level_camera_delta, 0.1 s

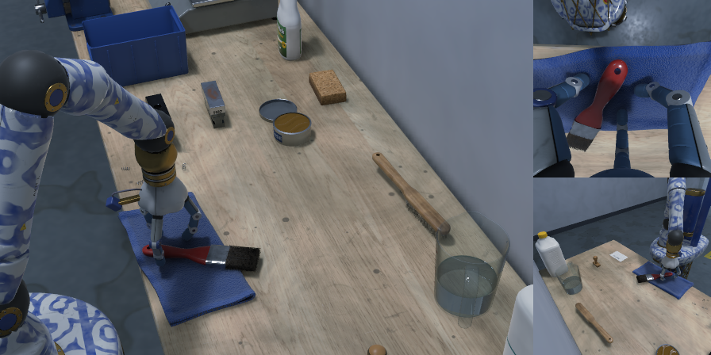R -226 1046 1127, 0 100 0, 18 0 98, 63, tips 0 -59 145, 24 14 144, -28 16 147. Camera 1074, -2 63 78, 100 4 0

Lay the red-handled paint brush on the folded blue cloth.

R500500500500500500504t500497501i503502502m500499500
